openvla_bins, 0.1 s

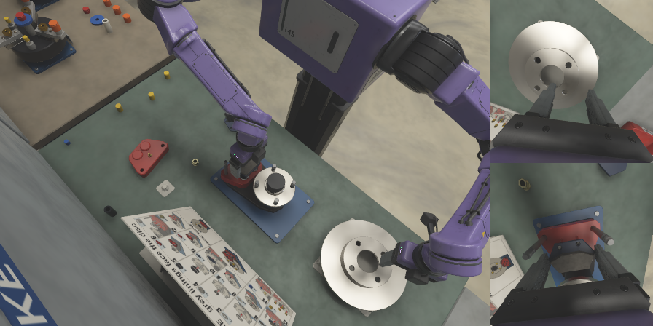R 6 0 869, -5 44 90, 70 -63 34, 85. L 377 257 738, -5 44 90, 90 40 -15, 58. Base. Camera 888, 5 -44 -90

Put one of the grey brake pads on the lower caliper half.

128 128 128 128 128 128 203 128 128 128 128 128 128 157 128 128 128
